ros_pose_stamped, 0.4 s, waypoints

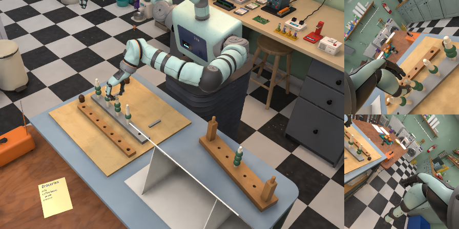R 411 -376 292, 0 0 -100, 100 0 0, 81, tips 13 -10 103, 18 89 104, 3 90 105. L 600 60 134, 0 0 -100, -100 3 0, 24, tips 13 -21 104, 18 -58 104, 3 -59 105. Base. Camera 1132 942 993, -50 -53 -69, -75 66 4
right_pose: {position: {x: 0.4110, y: -0.3764, z: 0.2923}, orientation: {x: -0.707, y: -0.707, z: 0.000, w: 0.001}}
right_gripper: {position: 0.0806}
right_thumb: {thumb_x: 0.0126, thumb_y: -0.0103, thumb_z: 0.1033}
right_index: {index_x: 0.0178, index_y: 0.0890, index_z: 0.1043}
right_middle: {middle_x: 0.0034, middle_y: 0.0896, middle_z: 0.1053}
left_pose: {position: {x: 0.6003, y: 0.0598, z: 0.1337}, orientation: {x: -0.696, y: 0.718, z: 0.000, w: 0.002}}
left_gripper: {position: 0.0243}
left_thumb: {thumb_x: 0.0128, thumb_y: -0.0213, thumb_z: 0.1037}
left_index: {index_x: 0.0180, index_y: -0.0578, index_z: 0.1045}
left_middle: {middle_x: 0.0034, middle_y: -0.0585, middle_z: 0.1045}
base: {forward: 0.0000, left: 0.0000, turn_left: 0.000}

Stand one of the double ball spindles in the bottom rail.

right_pose: {position: {x: 0.4111, y: -0.3758, z: 0.2925}, orientation: {x: -0.707, y: -0.707, z: 0.000, w: 0.001}}
left_pose: {position: {x: 0.5999, y: 0.0599, z: 0.1118}, orientation: {x: -0.696, y: 0.718, z: 0.000, w: 0.002}}
left_gripper: {position: 0.0199}
left_thumb: {thumb_x: 0.0127, thumb_y: -0.0253, thumb_z: 0.1035}
left_index: {index_x: 0.0175, index_y: -0.0554, index_z: 0.1045}
left_middle: {middle_x: 0.0034, middle_y: -0.0574, middle_z: 0.1045}
base: {forward: 0.0000, left: -0.0001, turn_left: -0.001}
